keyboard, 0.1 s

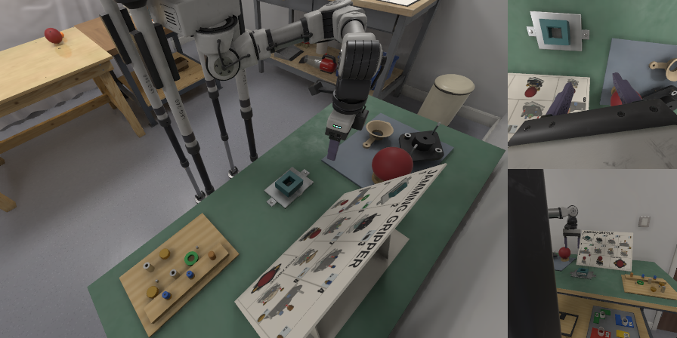R 175 454 438, 0 100 1, 52 -1 85, 72. Base. Camera 618, -7 77 63, 100 9 0

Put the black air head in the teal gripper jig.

> d22 f1 w7 q2
